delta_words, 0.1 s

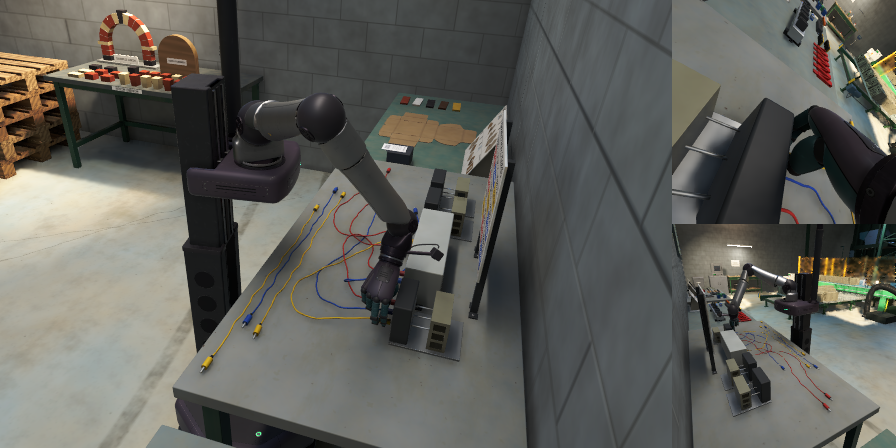R 153 802 919, -1 100 0, -43 0 -90, 7, tips 11 35 124, 24 57 126, 6 57 125, -10 43 56, -22 42 51. Base. Camera 855, 3 51 86, 100 -5 0

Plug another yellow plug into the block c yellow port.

R right 13 up 2 tipaway 0 close 7t505519494i498489496m500491496r500499500l501500500 B500500500
